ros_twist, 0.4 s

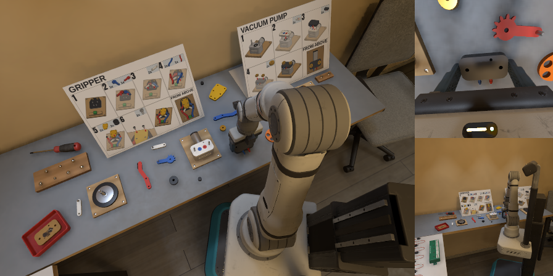R 147 -310 818, 0 1 -100, -84 -55 0, 81. Base. Camera 196 114 1651, 10 -46 -88, -99 -14 -3

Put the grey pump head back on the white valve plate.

twist: {linear: {x: 0.000, y: 0.001, z: 0.051}, angular: {x: 0.00, y: 0.00, z: 0.00}}
gripper: {position: 0.072}
cmd_vel: {linear: {x: 0.000, y: 0.000}, angular: {z: 0.000}}
